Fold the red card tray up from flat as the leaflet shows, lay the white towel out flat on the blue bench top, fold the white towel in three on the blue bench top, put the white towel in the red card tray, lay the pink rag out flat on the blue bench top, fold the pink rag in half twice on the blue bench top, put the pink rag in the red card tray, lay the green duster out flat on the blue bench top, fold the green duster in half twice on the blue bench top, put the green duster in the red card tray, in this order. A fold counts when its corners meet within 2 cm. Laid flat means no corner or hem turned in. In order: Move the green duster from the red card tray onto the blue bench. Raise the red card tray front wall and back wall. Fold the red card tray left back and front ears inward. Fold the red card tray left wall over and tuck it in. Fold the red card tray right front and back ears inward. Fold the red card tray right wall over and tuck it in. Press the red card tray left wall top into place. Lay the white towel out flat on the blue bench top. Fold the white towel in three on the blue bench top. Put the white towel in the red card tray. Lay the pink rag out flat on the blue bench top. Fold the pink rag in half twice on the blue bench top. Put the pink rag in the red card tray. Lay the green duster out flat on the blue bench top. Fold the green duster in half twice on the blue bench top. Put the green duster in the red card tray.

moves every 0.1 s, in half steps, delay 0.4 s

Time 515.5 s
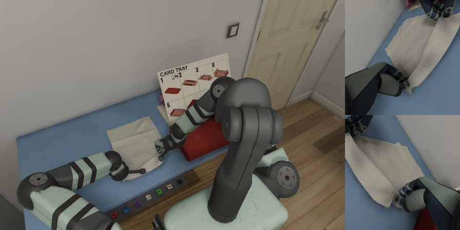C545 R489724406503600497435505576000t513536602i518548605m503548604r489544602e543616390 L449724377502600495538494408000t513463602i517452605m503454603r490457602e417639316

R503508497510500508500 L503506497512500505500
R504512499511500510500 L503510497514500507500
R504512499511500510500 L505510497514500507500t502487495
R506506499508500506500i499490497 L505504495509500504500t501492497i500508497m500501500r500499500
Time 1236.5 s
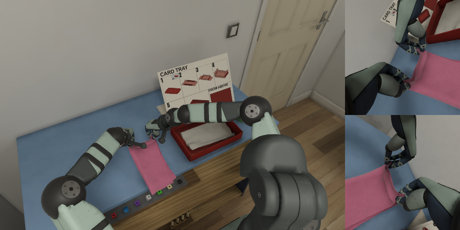C545 R479697409497600502415497553000t514538602i516549605m503547605r489543602e561619369 L457695398500600503503503400000t513466603i520456605m503456605r489461602e443625306

R489514523 L489512523
R492510517 L490508517
R493506512 L491506515500498500500
R493508512500500498500 L493508512498500500500
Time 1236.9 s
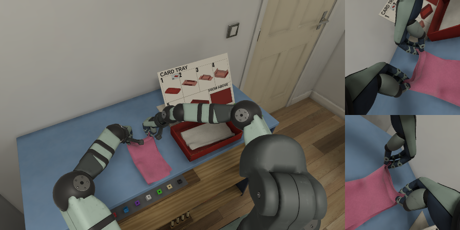C545 R475700416498600501415498553000t514538602i516549605m503547605r489543602e555625370 L453699404499600502503502400000t513466603i520456605m503456605r489461602e446629312

R493508514 L495508512498500500500
R493508514 L495508514
hold
L500500500500500500500
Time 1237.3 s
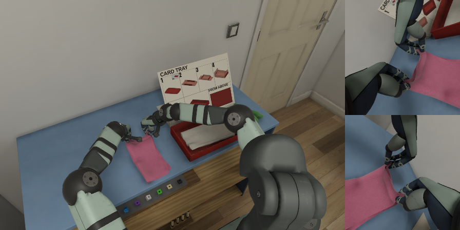C545 R473703420499600500415499553000t514538602i516549605m503547605r489543602e552629371 L451701408500600501503501400000t513466603i520456605m503456605r489461602e449632315

hold
hold
hold
R502500500 L501498498
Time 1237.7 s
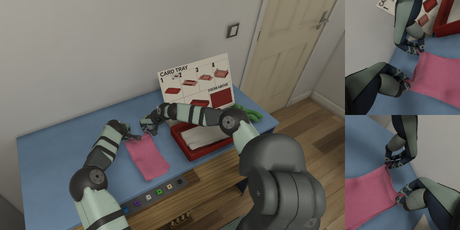C545 R472704422499600500415499553000t514538602i516549605m503547605r489543602e550632371 L450702411500600500503500400000t513466603i520456605m503456605r489461602e450634317

R503502495 L504502493
R510506489502500501500 L511506485502500500500
R515508484503500503500 L513508478504498501500
R516508480503498503500 L515508476506498500500
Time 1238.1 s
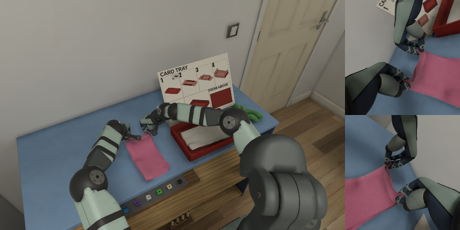C545 R472704422499600500415499553000t514538602i516549605m503547605r489543602e550632371 L450702410500600500503500400000t513466603i520456605m503456605r489461602e450634317

R516508482503498503500 L515510478e480508486
R516508483503498503500 L514510480504498499500
R515508484501498504500 L514510480504498501500
R514504480501498506500e521502511 L514504480504498501500
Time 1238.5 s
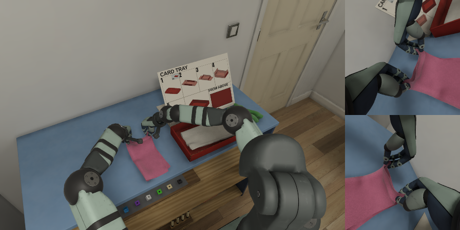C545 R474706419497600502415497552000t514538602i516549605m503547605r489543602e553630372 L453704407499600503504503400000t513466603i520456605m503456605r489461602e447633314

R515502478 L515502478504498499500
R516502480503500503500 L515500478504500499500
R514502480503498503500 L515502478504500501500
R514502480503498503500 L515502478506498500500
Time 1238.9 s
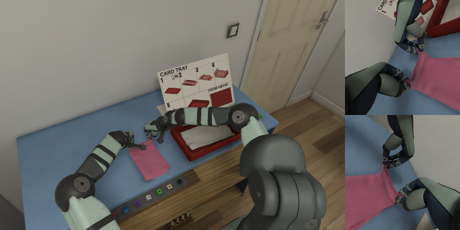C545 R477708416494600503414493551000t514538602i516549605m503547605r489543602e559628373 L455706403499600506506506400000t513466603i520456605m503456605r489461602e443633311

R514502482503498503500 L516500480
R514502482501500506500 L514498480504500501500
R516500482501500506500 L514500480504500501500
R514500482503500503500 L514502480504500499500
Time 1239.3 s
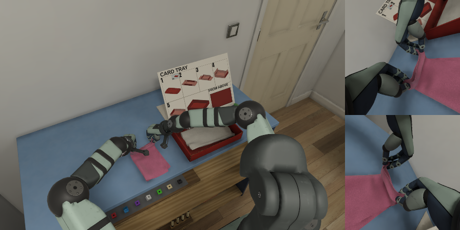C545 R480708412491599505414490550000t514538602i516549605m503547605r489543602e563627374 L458707399499600510507510401000t513466603i520456605m503456605r489461602e440632308

R512500483503500503500 L512502481504500501500
R512502483 L512500481504500501500
R511500485500500502500 L510500483504500499500
R504498493500500502500 L506498490502500500500
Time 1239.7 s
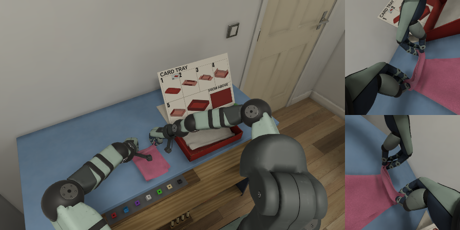C545 R482709408488599507414486550000t514538602i516549605m503547605r489543602e567625374 L461707395499599513507513401000t513466603i520456605m503456605r489461602e438631306

hold
hold
R501500498
hold
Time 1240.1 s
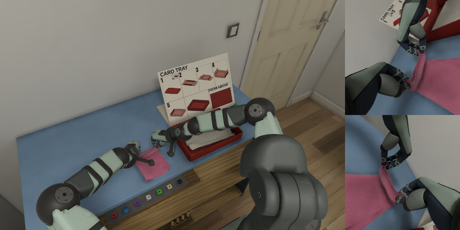C545 R484709406486599508415484550000t514538602i516549605m503547605r489543602e569624375 L463707392499599516507516401000t513466603i520456605m503456605r489461602e437631304

hold
hold
hold
R502486500 L500486500
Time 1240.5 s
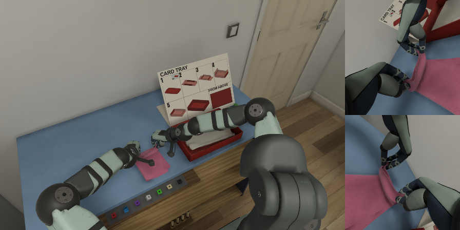C545 R484709406486599508415484550000t514538602i516549605m503547605r489543602e569625375 L463708392499599515507515401000t513466603i520456605m503456605r489461602e437631304

R500474502500500498500 L499474502498500500500
R500468502 L499468502496500501500
R502468501499500496500 L499468504
R500468502 L497466505498500500500
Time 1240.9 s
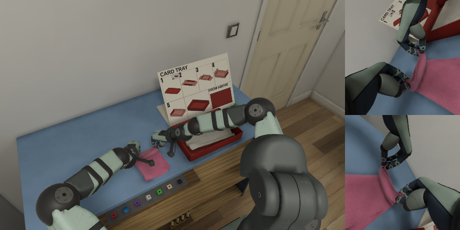C545 R484708406486599508415484550000t514538602i516549605m503547605r489543602e569624374 L463707392499599515507515401000t513466603i520456605m503456605r489461602e437630304

R498468499500500498500 L498466500496500499500e504492499
R503466489 L502462493
R509462479 L508460483
R512460474500502500500 L513460476500502500500
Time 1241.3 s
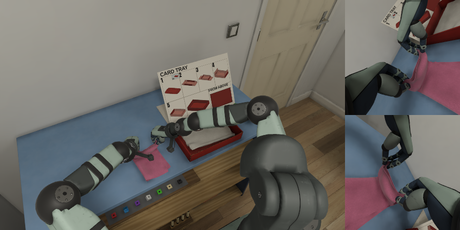C545 R484702406488599507414486550000t514538602i516549605m503547605r489543602e569620372 L462700393499599513507513401000t513467603i520456605m503456605r489461602e439627303

R515460476 L514460474
R513462476e516482490 L512462474500502500500
R512462474500502498500 L512462474
R512462474 L512462474500502500500
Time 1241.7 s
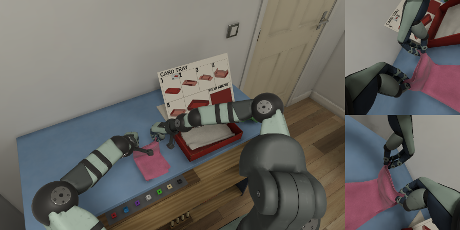C545 R485694403489599507415487550000t514538602i516549605m503547605r489543602e572615369 L463692391499599512506512401000t513466603i520456605m503456605r489461602e439622300

R514462472500502500500 L515462471
R515464469 L515464469
R515466471 L513464470500502500500
R516466473500502500500 L513464470
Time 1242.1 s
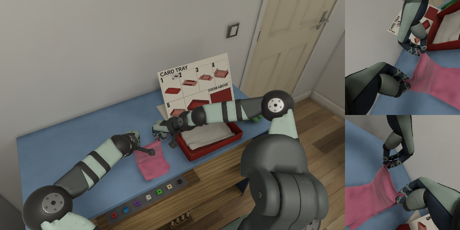C545 R488686398489599507415487551000t514538602i516549605m503547605r489543602e576609366 L466683386500599512505512401000t513466603i520456605m503456605r489461602e439618295

R516466473 L514466472
R515470476 L513470476
R513478478 L510478481
R510482481 L508482483
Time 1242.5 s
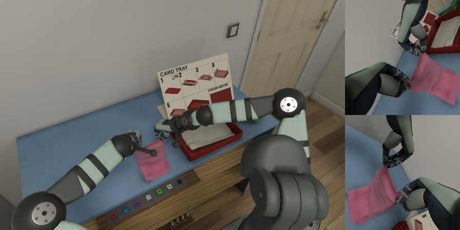C545 R491678392489599507416487552000t514538602i516549605m503547605r489543602e580604361 L469676379500599512504512401000t513466603i520456605m503456605r489461602e439613289

R510482481 L510482481
R509480479 L510482481
R510480481 L508482482
R507488488 L505486488
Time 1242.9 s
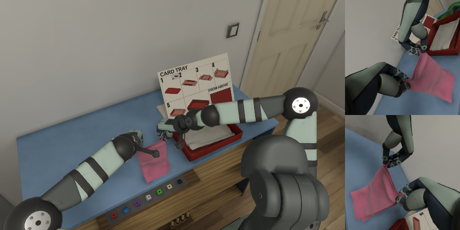C545 R493673388489599507416487553000t514538602i516549605m503547605r489543602e584601358 L471671375500599512504512401000t513466603i520456605m503456605r489461602e440610285

hold
L502500500
hold
R501498498
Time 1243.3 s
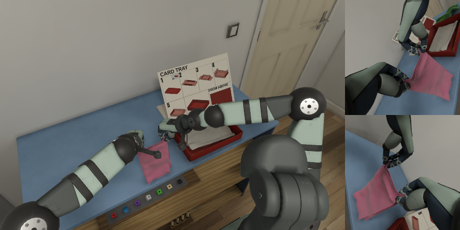C545 R495669384489599507416487553000t514538602i516549605m503547605r489543602e586599355 L472667372500599512504512401000t513466603i520456605m503456605r489461602e440608283

hold
hold
R501496496 L501498496
L501498496
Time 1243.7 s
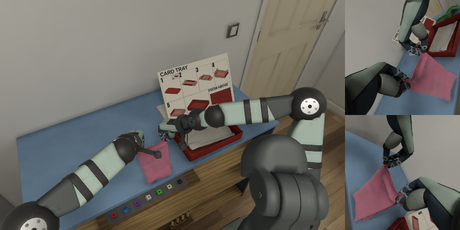C545 R495670384489599507416487553000t514538602i516549605m503547605r489543602e586599355 L472667372500599512504512401000t513466603i520456605m503456605r489461602e440608283

hold
hold
hold
hold
